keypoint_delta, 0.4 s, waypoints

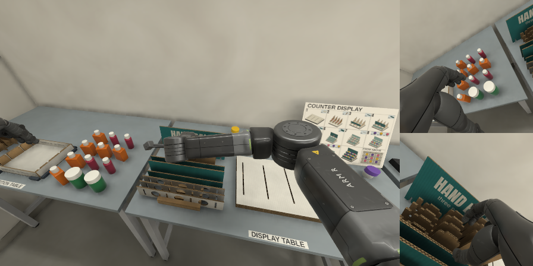R -52 470 471, 9 96 26, 12 -27 95, 53, tips 15 12 124, 24 78 126, 6 82 125, -10 40 66, -21 39 60. L -449 275 254, 0 100 0, 6 0 -100, 96, tips 15 12 123, 21 -106 124, 4 -106 125, -13 -107 122, -28 -104 102. Base. Head -3 39. Camera 1489, 0 62 78, 100 0 0

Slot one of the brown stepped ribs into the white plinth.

R481525503526486541522499476t500517500i500484500m500481500r500500500l500500500 L499500500500500500500500500 B500500500
